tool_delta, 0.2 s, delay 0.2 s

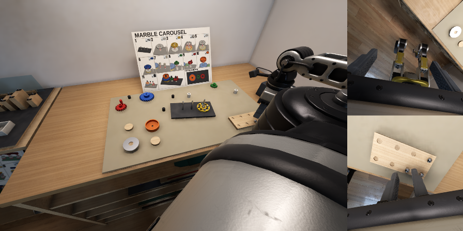R 338 357 364, 0 100 0, 66 0 75, 27. L -288 115 21, 0 100 0, 70 0 72, 110. Base. Head -46 46. Camera 1229, 0 72 70, 100 0 0

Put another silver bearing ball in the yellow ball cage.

R492503501499499500497 L500500500 B500500500
